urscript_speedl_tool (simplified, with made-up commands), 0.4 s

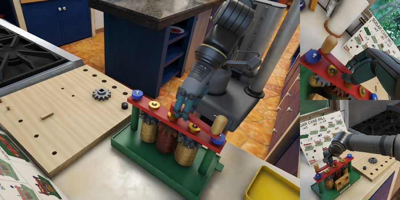R 117 290 340, 0 100 0, -69 0 -73, 11, tips 13 26 104, 17 49 105, 3 50 105. Base. Camera 471, 7 61 79, 99 -11 0

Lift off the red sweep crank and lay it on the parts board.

speedl(in_tool([0.000, 0.000, 0.000, 0.00, 0.00, 0.00]), a=5)
rq_move(255)
set_thumb([0.000, 0.000, 0.000])
set_index([0.001, -0.003, -0.001])
set_middle([0.002, -0.003, -0.001])
set_base([0.000, 0.000, 0.000])
